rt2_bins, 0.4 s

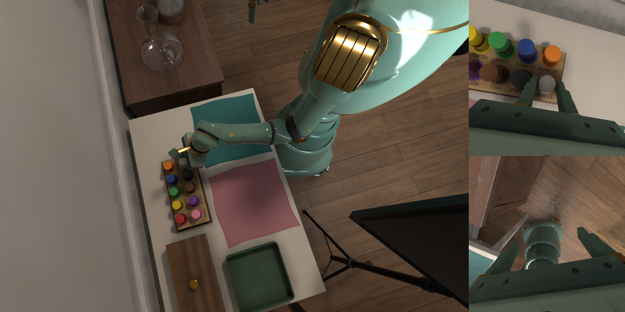R 392 -128 961, 0 0 -100, 0 -100 0, 110. L 345 517 879, 35 36 -87, 71 -71 0, 36. Base. Camera 81 637 1738, 13 -25 -96, -88 -48 0

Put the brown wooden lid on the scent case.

0 128 128 128 128 128 128 0 127 128 146 128 128 128 172 128 128 128
